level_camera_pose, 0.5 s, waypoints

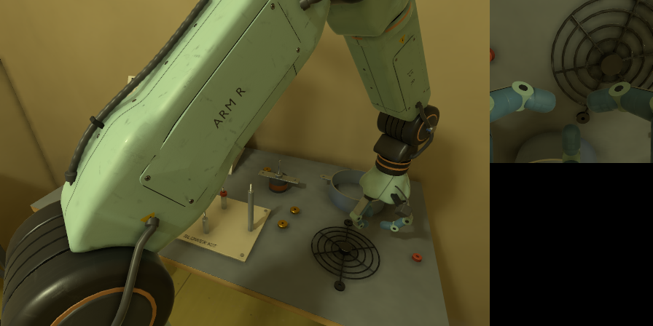R 287 451 464, -1 100 0, -83 -1 56, 32, tips 0 -24 133, 21 12 133, -20 12 133. Base. Camera 526, 0 53 85, 100 0 0
R572613366499600500417499556032t500500500i500500500m500500500 B500500500

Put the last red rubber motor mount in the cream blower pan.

R597625356500600500417500555032
